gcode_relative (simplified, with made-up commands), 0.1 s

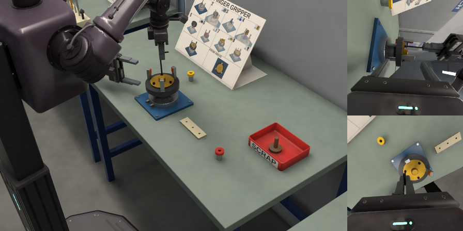R 492 -16 188, 0 0 -100, -61 -80 0, 4. L 425 69 107, 34 -94 0, 0 0 100, 86. Base. Camera -347 -1036 963, 51 59 -63, 73 -68 -4

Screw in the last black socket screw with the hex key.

T1 G91 G1 X-0.1 Y0.3 Z-1.9 A0.0 B0.0 C0.0 S0.0
